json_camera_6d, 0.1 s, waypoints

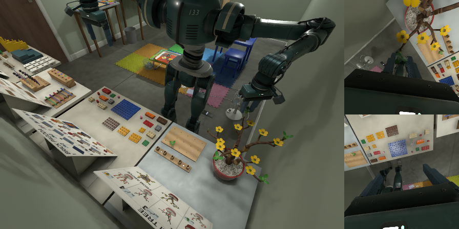R -333 -352 727, -1 65 76, -83 -42 36, 110. L 319 -22 655, -1 65 76, -99 9 -9, 31. Base. Camera 779, 1 -65 -76
{"right": {"position": [-0.333, -0.352, 0.727], "rotation": [-0.556, 0.628, -0.545, -0.831, -0.424, 0.359], "gripper": 0.110}, "left": {"position": [0.319, -0.022, 0.655], "rotation": [0.129, 0.756, -0.641, -0.992, 0.092, -0.091], "gripper": 0.031}, "base": [0.000, 0.000, 0.000]}

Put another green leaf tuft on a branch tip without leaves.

{"right": {"position": [-0.334, -0.352, 0.727], "rotation": [-0.556, 0.628, -0.544, -0.831, -0.425, 0.359], "gripper": 0.110}, "left": {"position": [0.321, -0.020, 0.657], "rotation": [0.130, 0.756, -0.641, -0.991, 0.096, -0.089], "gripper": 0.027}, "base": [-0.001, 0.000, 0.000]}
